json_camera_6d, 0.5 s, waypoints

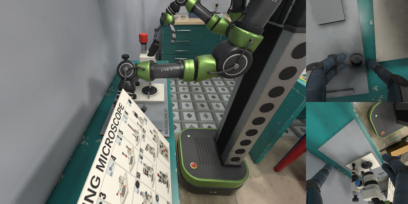R 65 -390 911, -17 92 35, 84 32 -43, 109, tips 0 -64 146, 12 62 147, -12 63 147. L -104 110 615, 2 79 61, -30 59 -75, 48, tips 0 33 146, 12 -32 147, -12 -32 147. Base. Camera 1279, -2 -79 -62
{"right": {"position": [0.065, -0.390, 0.911], "rotation": [0.513, -0.226, 0.828, 0.842, 0.320, -0.435], "gripper": 0.109, "thumb": [0.000, -0.064, 0.146], "index": [0.012, 0.062, 0.147], "middle": [-0.012, 0.063, 0.147]}, "left": {"position": [-0.104, 0.110, 0.615], "rotation": [0.954, 0.168, -0.250, -0.300, 0.589, -0.750], "gripper": 0.048, "thumb": [0.000, 0.033, 0.146], "index": [0.012, -0.032, 0.147], "middle": [-0.012, -0.032, 0.147]}, "base": [0.000, 0.000, 0.000]}

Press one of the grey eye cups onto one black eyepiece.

{"right": {"position": [0.065, -0.390, 0.911], "rotation": [0.519, -0.224, 0.825, 0.838, 0.324, -0.439], "gripper": 0.110, "thumb": [0.000, -0.063, 0.145], "index": [0.012, 0.062, 0.147], "middle": [-0.012, 0.063, 0.147]}, "left": {"position": [-0.104, 0.112, 0.617], "rotation": [0.952, 0.180, -0.249, -0.307, 0.593, -0.744], "gripper": 0.036, "thumb": [0.000, 0.025, 0.146], "index": [0.012, -0.023, 0.147], "middle": [-0.012, -0.024, 0.147]}, "base": [0.000, 0.000, 0.000]}
